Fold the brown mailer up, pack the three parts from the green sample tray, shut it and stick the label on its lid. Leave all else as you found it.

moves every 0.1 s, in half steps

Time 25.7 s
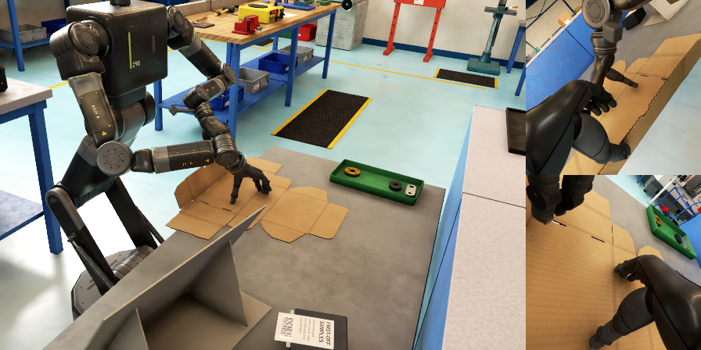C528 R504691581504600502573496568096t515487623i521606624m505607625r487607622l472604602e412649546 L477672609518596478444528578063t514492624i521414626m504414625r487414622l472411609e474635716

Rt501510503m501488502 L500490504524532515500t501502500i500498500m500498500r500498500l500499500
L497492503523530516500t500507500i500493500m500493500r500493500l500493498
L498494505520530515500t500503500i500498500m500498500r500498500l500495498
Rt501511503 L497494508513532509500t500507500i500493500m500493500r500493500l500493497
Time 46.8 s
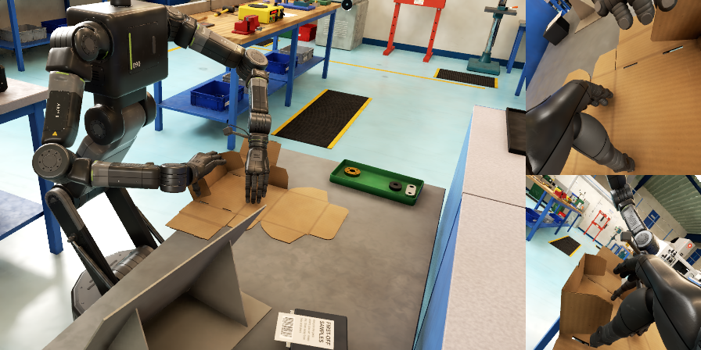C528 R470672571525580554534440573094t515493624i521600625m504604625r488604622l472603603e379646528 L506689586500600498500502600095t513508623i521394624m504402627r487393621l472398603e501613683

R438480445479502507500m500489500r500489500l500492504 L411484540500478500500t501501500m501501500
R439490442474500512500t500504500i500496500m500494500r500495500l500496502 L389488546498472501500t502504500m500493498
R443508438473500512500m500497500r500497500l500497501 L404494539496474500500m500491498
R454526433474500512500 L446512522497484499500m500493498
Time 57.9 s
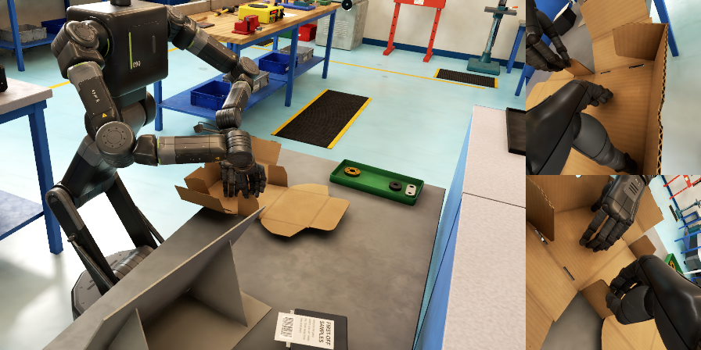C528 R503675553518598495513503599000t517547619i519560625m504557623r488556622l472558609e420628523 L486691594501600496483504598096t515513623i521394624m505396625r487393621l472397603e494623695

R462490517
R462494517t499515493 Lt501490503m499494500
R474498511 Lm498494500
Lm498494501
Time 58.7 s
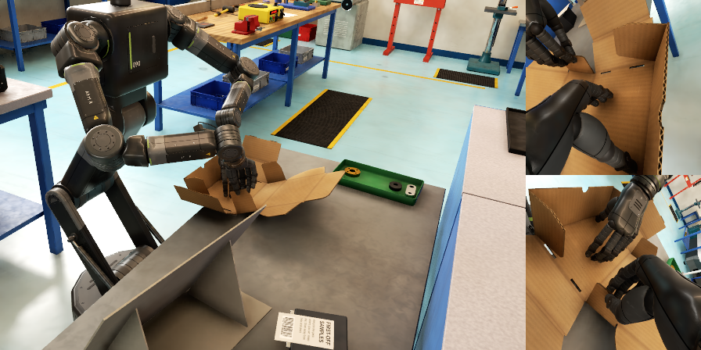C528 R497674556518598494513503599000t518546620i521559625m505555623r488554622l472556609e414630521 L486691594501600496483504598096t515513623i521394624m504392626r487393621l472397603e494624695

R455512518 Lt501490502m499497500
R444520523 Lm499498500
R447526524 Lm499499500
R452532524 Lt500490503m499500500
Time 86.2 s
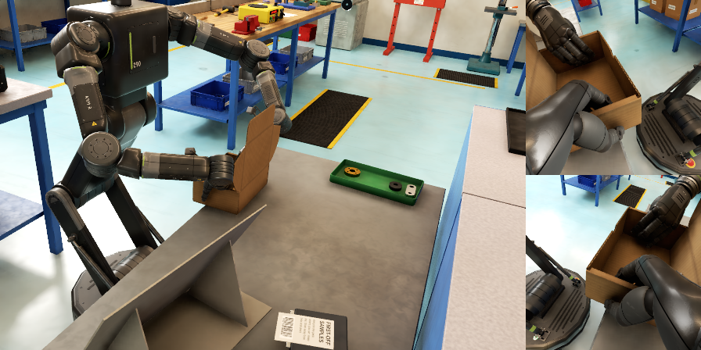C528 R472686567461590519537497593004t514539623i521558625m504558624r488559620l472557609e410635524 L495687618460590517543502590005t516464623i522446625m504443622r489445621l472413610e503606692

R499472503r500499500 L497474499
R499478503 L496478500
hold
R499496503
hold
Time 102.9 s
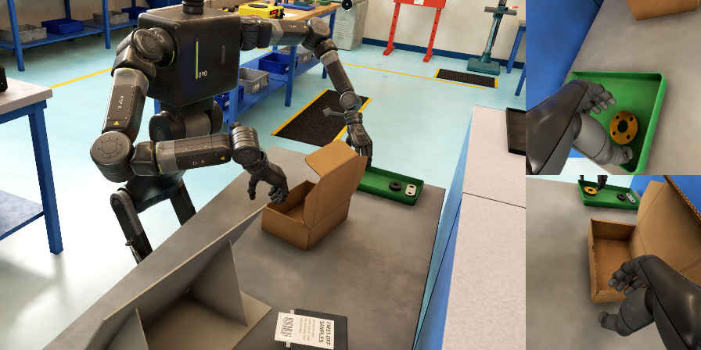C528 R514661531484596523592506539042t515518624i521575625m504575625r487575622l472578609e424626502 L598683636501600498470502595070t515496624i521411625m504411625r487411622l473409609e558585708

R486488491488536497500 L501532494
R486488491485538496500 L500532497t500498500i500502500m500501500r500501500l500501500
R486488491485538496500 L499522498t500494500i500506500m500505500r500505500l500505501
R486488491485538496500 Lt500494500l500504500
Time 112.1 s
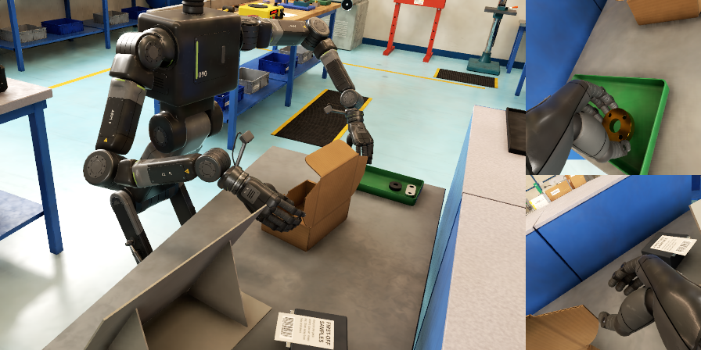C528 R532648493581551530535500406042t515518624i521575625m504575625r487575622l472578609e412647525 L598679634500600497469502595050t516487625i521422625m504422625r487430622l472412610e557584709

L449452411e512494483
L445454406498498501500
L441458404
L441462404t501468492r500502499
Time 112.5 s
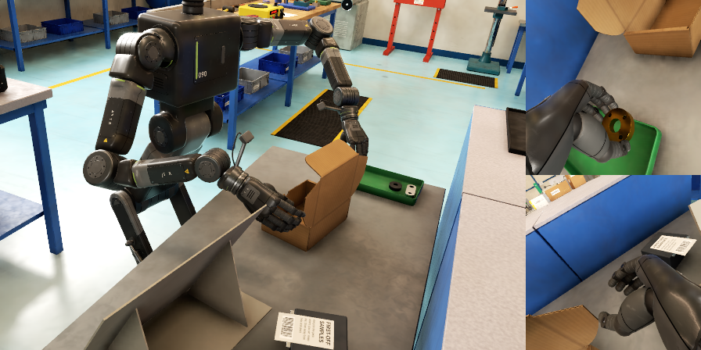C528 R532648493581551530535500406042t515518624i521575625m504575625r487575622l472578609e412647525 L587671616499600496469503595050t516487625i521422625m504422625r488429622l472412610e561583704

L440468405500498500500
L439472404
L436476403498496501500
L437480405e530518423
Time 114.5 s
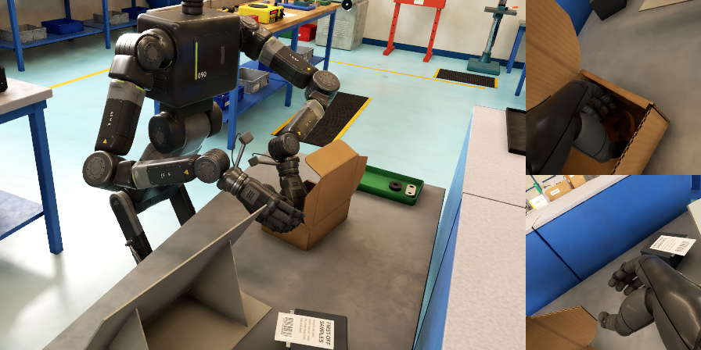C528 R532648492581551530535500406042t515518624i521575625m504575625r487575622l472578609e412647525 L535688537500600498461502592050t516487624i521422625m504422625r488430621l472412610e560614628

L501510504t500492499i500505499m500503499r500501500
Lt500501500i500499500m500499500r500499500
Lt500501500i500499500r500498500
Lt500501500i500498500m500498500r500497500l500498499
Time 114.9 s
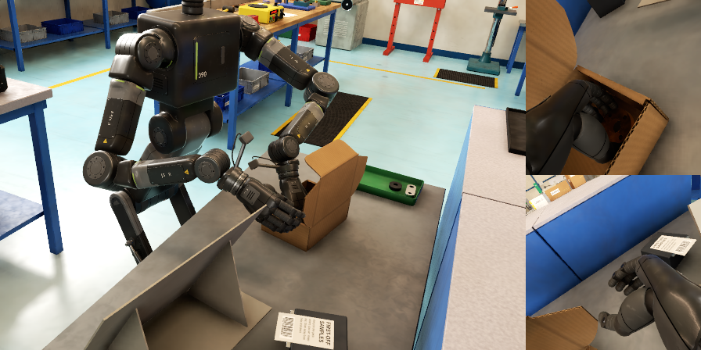C528 R532648492581551530535500406042t515518624i521575625m504575625r487575622l472578609e412647525 L535689537500600498461502592054t516489624i521421625m504420626r487428621l472412610e559615628

Lt500501500i500498500m500497500r500497500l500497499
Lt500505500i500494500m500494500r500493500l500493498
Lt500507500i500492500m500493500r500487500
Lt500505500i500494500r500487500l500493497
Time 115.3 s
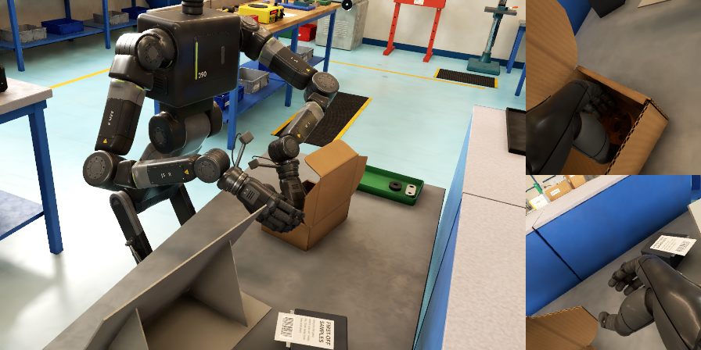C528 R532648492581551530535500406042t515518624i521575625m504575625r487575622l472578609e412647525 L535689538500600498461502592066t516494625i521414625m504414626r487418621l472406607e559615628

Lt500502500
Lt500499500r500496500l500499500
Ll500502501
Ll500503501
Ll500504502
Ll500503501
Ll500503501
Ll500502501
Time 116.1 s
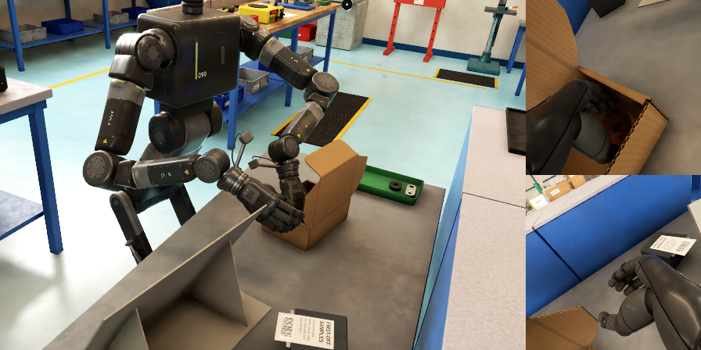C528 R532648492581551530535500406042t515518624i521575625m504575625r487575622l472578609e412647525 L535689538500600498461502592067t515494625i521413625m504412626r487412621l473409608e559615628

hold
L501498504
L502498506
hold
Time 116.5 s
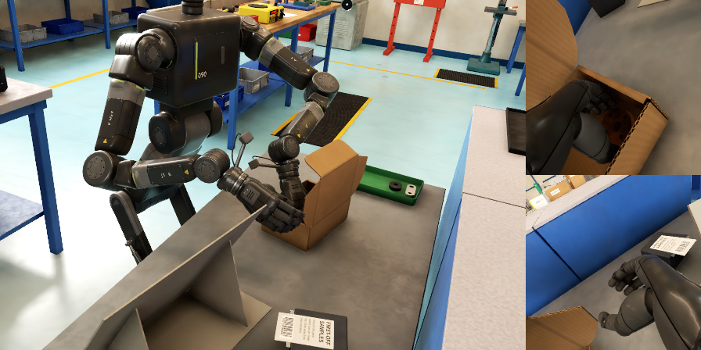C528 R532648492581551530535500406042t515518624i521575625m504575625r487575622l472578609e412647525 L535689538500600498461502592067t515494625i521413625m504412626r487412621l472410609e559615628

hold
hold
L498476501e508482497
L502450506t500498500i500503500m500503500r500503500l500502500e517468502
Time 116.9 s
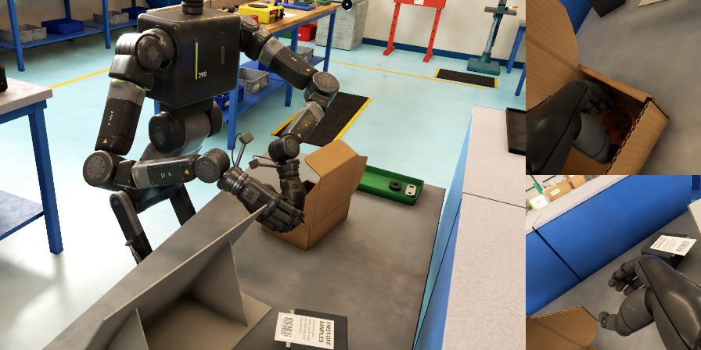C528 R532648492581551530535500406042t515518624i521575625m504575625r487575622l472578609e412647525 L535688538500600498461502592067t515494625i521413625m504412626r487412621l472410609e560614628

L517424527502492499500t500496500i500504500m500505500r500504500l500505500e528454521
L535416554505486496500t500495500r500504500e537450543
L550418575505480496500m500501500l500502500e540446557
L559428583508478497500t500487499i499507500m500503499
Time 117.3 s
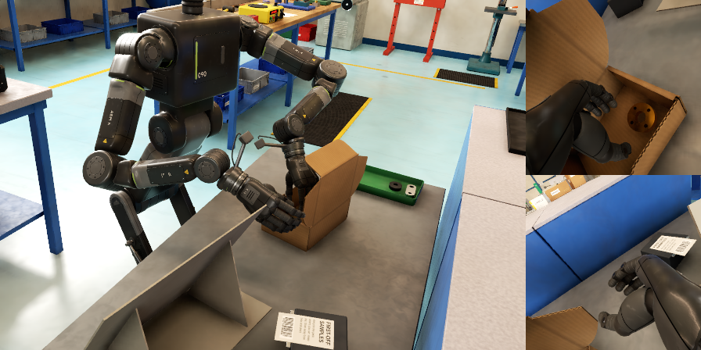C528 R532648492581551530535500406042t515518624i521575625m504575625r487575622l472578609e412647525 L541674546502600500454501589058t516490625i521416625m504417626r487416621l472415609e566604635

L566444588508478497500t499498500i500502500m500501500
L571458589508478497500t499501500i500499500
L578472592508478497500i500497500e520466585
L580482590509480498500e515468584
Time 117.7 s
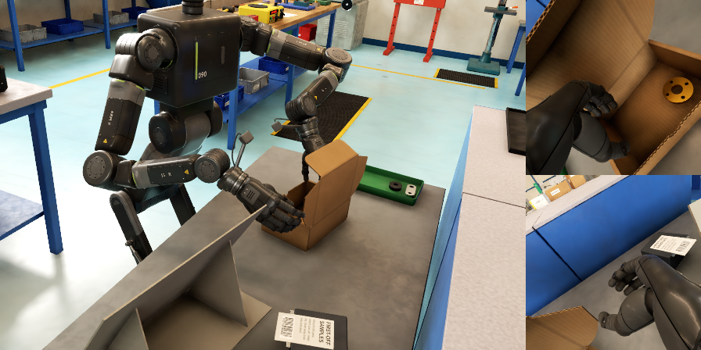C528 R532648493581551530535500406042t515518624i521575625m504575625r487575622l472578609e412647525 L555665563504600505441498581055t515488624i521418625m504418625r487416621l472414609e572597651

L582492591509480498500e508476584
L584500590509480498500e502482583
L584506587508480497500e498484574
L584514587508480497500e494488569
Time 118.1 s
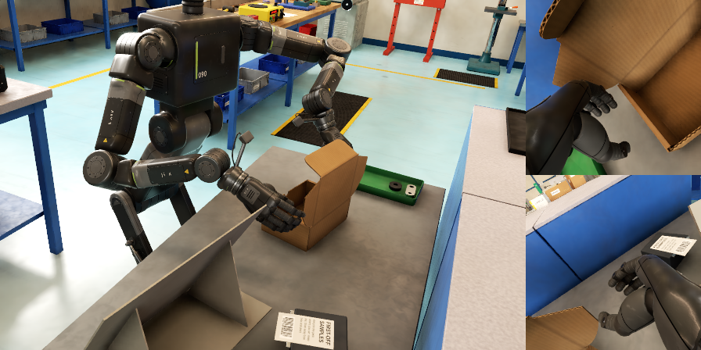C528 R532648493581551530535500406042t515518624i521575625m504575625r487575622l472578609e412647525 L571664581504599511431495572056t515489624i521417625m504417625r487416621l472414609e573593667

L586518586508480497500e492490563
L587522580509480498500
L590526578510480497500
L590528575509480496500
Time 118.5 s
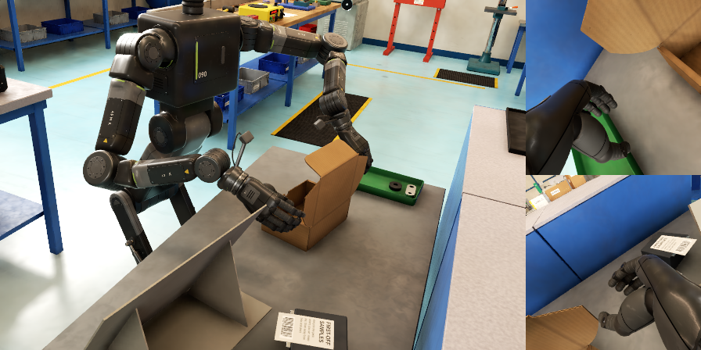C528 R532648493581551530535500406042t515518624i521575625m504575625r487575622l472578609e412647525 L589669597503598517421492561056t515489624i521417625m504417625r487416621l472414609e571592679

L592532574509480496500
L591534569510478497500e497500512
L595534564512476496500
L599532556514474495500
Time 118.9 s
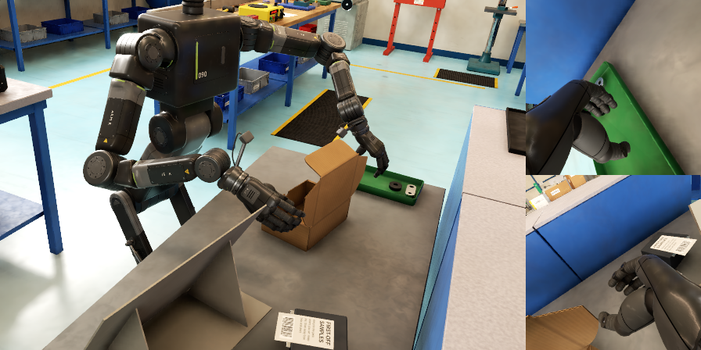C528 R532648493581551530535500406042t515518624i521575625m504575625r487575622l472578609e412647525 L607676611502597525413490548056t515489624i521417625m504417625r487416621l472414609e570592682

L604530543517472492500
L597524527517470492500
L564512512512480493500
L525504504
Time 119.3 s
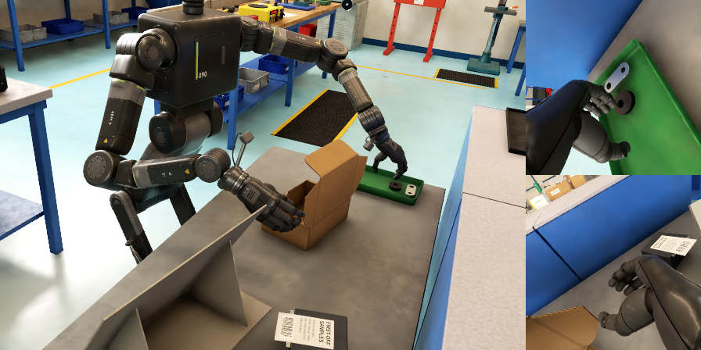C528 R532648493581551530535500406042t515518624i521575625m504575625r487575622l472578609e412647525 L625681618500594535406489531056t515489624i521417625m504417625r487416621l472414609e571596673

hold
hold
L496496501
L500504500
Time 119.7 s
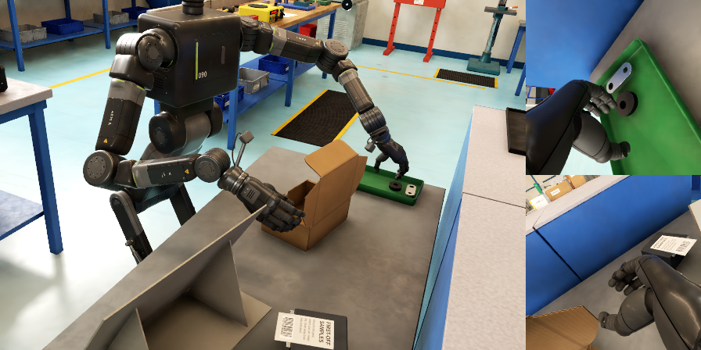C528 R532648493581551530535500406042t515518624i521575625m504575625r487575622l472578609e412647525 L626681618501594535405489531056t515489624i521417625m504418625r487416621l472414609e571596673

L502518499502498499500
L502528499
L499528498e498510487
L493518500499500498500e500504493
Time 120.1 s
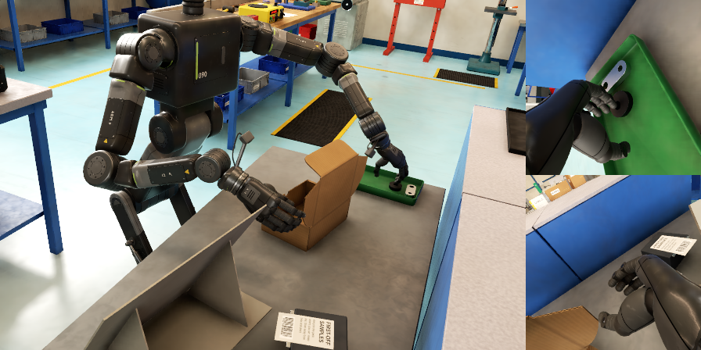C528 R532648493581551530535500406042t515518624i521575625m504575625r487575622l472578609e412647525 L626686618501593536405489530056t515489624i521417625m504418626r487416621l472414609e571599670

L484506499
L476500501
L473500500
L478492501
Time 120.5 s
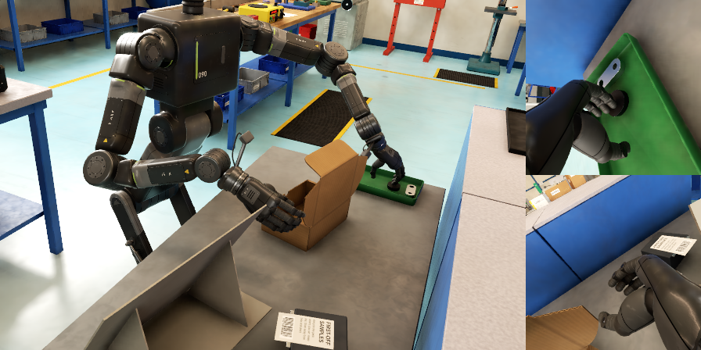C528 R532648493581551530535500406042t515518624i521575625m504575625r487575622l472578609e412647525 L623687618502594535405491530056t515489624i521417625m504417625r487416621l472414609e571598671

L488480501
L503472498493500500500
L514478495480500500500
L521488495470500500500
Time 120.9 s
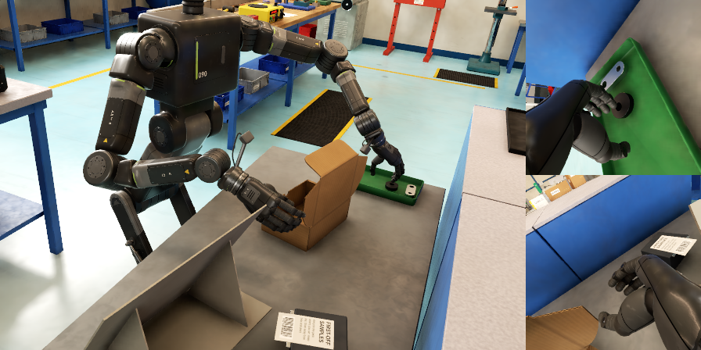C528 R532648493581551530535500406042t515518624i521575625m504575625r487575622l472578609e412647525 L623683617502595530405492530056t515489624i521417625m504417625r487416621l472414609e571597674

L524492495464500499500
L524492495463498500500
L524492495463498500500
L519494496470500500500
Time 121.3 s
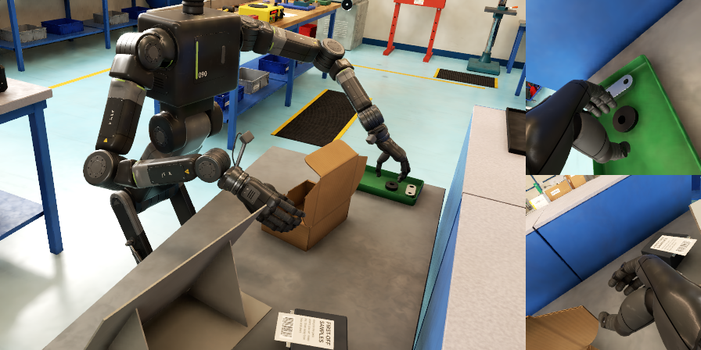C528 R532648493581551530535500406042t515518624i521575625m504575625r487575622l472578609e412647525 L628682615501600507405499531056t515489624i521417625m504418625r487416621l472414609e569598681

L510494497483500498500
hold
hold
hold
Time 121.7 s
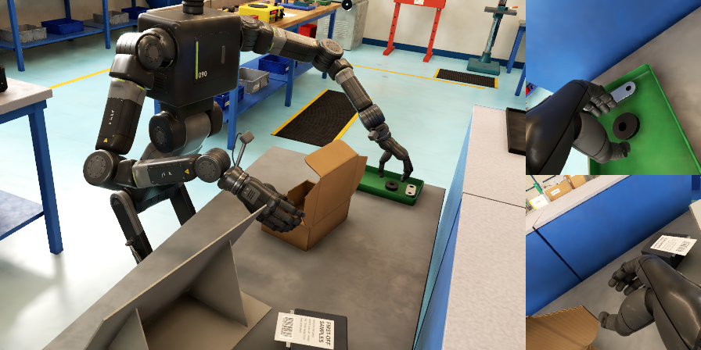C528 R532648493581551530535500406042t515518624i521575625m504575625r487575622l472578609e412647525 L629682614502600499405502531056t515489624i521417625m504418625r487416621l472414609e569598683

hold
hold
L497498500
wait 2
L503510500t500498500i500501500m500501500r500503500l500503500
L506524501t501492500i500504500m500502500
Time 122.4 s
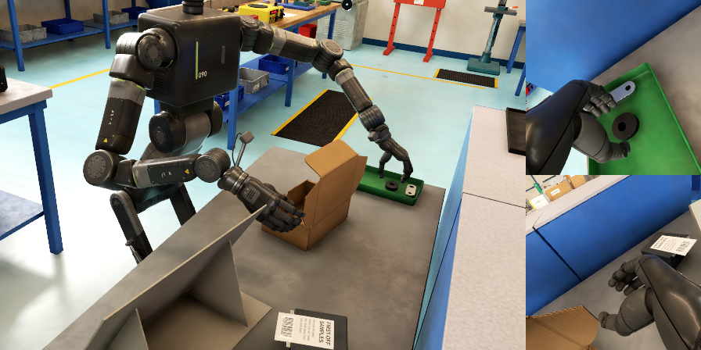C528 R532648493581551530535500406042t515518624i521575625m504575625r487575622l472578609e412647525 L630684614502600499405502531055t515488624i521418625m504418626r487418621l473416609e569598682

L506534501t500498500i500501500m500501500
L502532499t501491499i500505500m500503499e501510484
L500520500t500503500i501500500m500501500
hold
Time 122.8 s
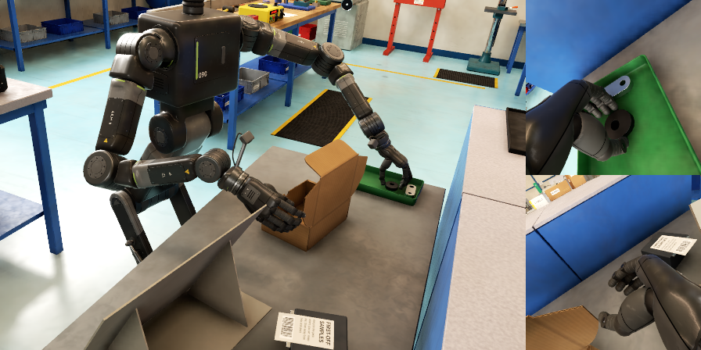C528 R532648493581551530535500406042t515518624i521575625m504575625r487575622l472578609e412647525 L630689614502600499405502531047t515483624i521421625m504420625r487419621l472417609e569601679

L498498501i500498500
Lt500497500i500503500m500503500r500503500l500503500
Lt500495500i499505500m500505500r500505500l500505500
Li500505500m500505500r500505500l500505500
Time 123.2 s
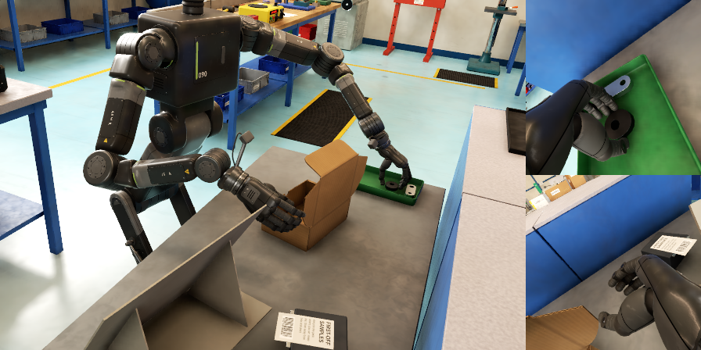C528 R532648493581551530535500406042t515518624i521575625m504575625r487575622l472578609e412647525 L630689614502600499405502531044t515483625i521423625m504423625r487422622l472421609e569601679

Lt500496500i500505500m500505500r500505500l500505500
Lt500496500i500505500m500505500r500505500l500505500
Lt500501500i500501500m500505500r500505500l500505500
Lt500495499i500503499m500501499r500505500l500505500
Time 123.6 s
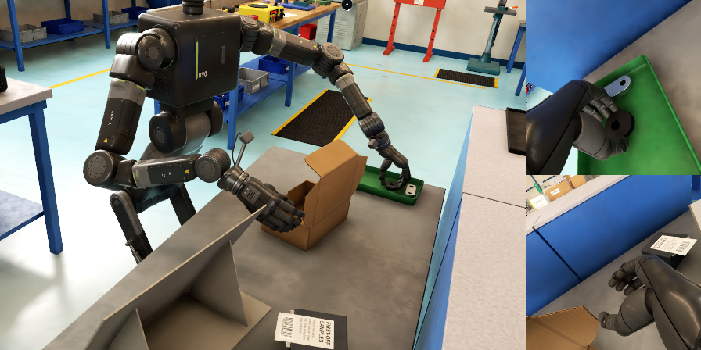C528 R532648493581551530535500406042t515518624i521575625m504575625r487575622l472578609e412647525 L630689614502600499405502531041t515482625i521426626m504427626r488428622l472427609e569601679

Lt501482496i500509498m500503498l500503500
Lt502470492i499514497m500506498
Lt503468491i499516497m500508498
L497494500i499518496m501510498r500501500l500501500
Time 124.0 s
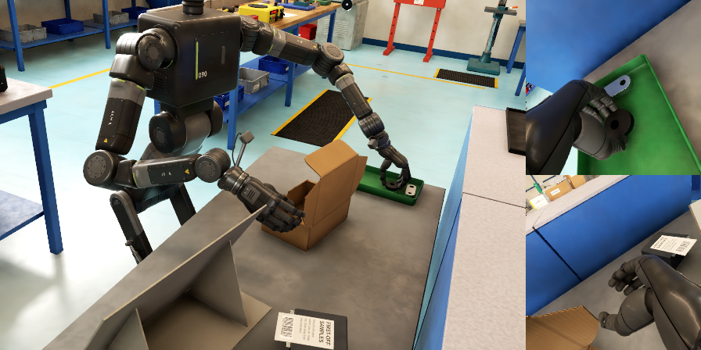C528 R532648493581551530535500406042t515518624i521575625m504575625r487575622l472578609e412647525 L630689614502600499405502531037t515478624i521425626m503426625r488431621l472429609e569601679

L497484500m501511497r500502500l500502500
L500472500i500520495m501512497
L500454500
L498446501
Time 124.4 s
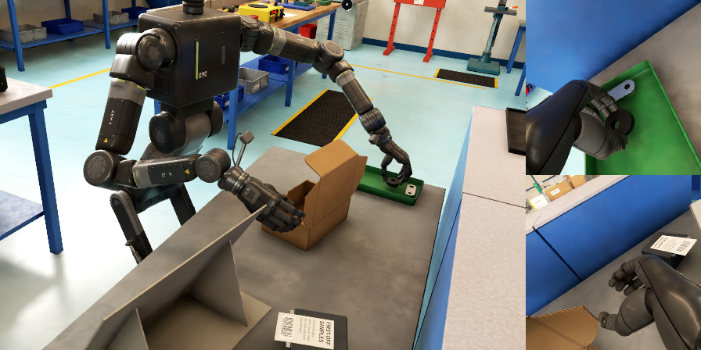C528 R532648493581551530535500406042t515518624i521575625m504575625r487575622l472578609e412647525 L630684614502600499405502531037t515478624i522426625m504426626r488433621l472431609e569599681

L497458500
L497480500
hold
L498496501
hold
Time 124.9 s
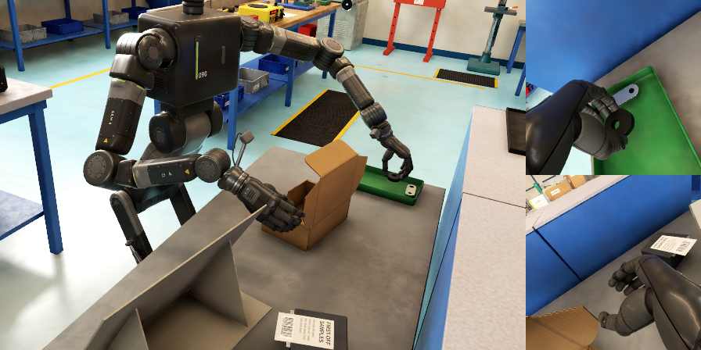C528 R532648493581551530535500406042t515518624i521575625m504575625r487575622l472578609e412647525 L630680614502600499405502531037t515478624i522426625m504426626r488433621l472431609e569597682

L476492491500506500500
L437488475500514500500
L403482460500522500500
L390476452500526500500e496490518
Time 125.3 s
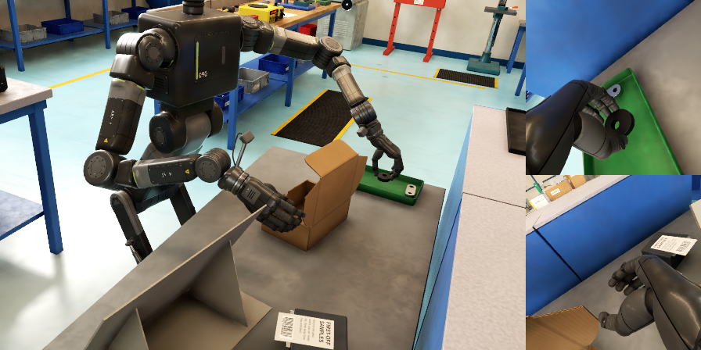C528 R532648493581551530535500406042t515518624i521575625m504575625r487575622l472578609e412647525 L618678609502600499408502540037t515478624i522426625m504426626r488433621l472431609e568596685

L393470450499526498500e500486507
L395468446500524500500e501490502
L398466446500524500500e502498496
L398464443500524500500e505498486
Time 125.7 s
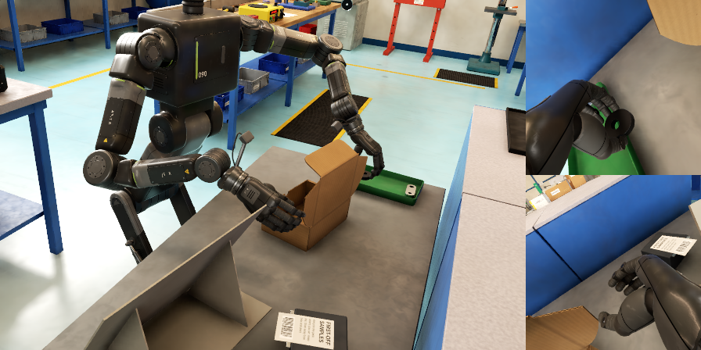C528 R532648493581551530535500406042t515518624i521575625m504575625r487575622l472578609e412647525 L598672599503600499416503555037t515478624i522426625m504426626r488433621l472431609e568595686

L400466442500524500500e509494478
L402466438500524500500
L402470435500526500500
L403474433501526502500
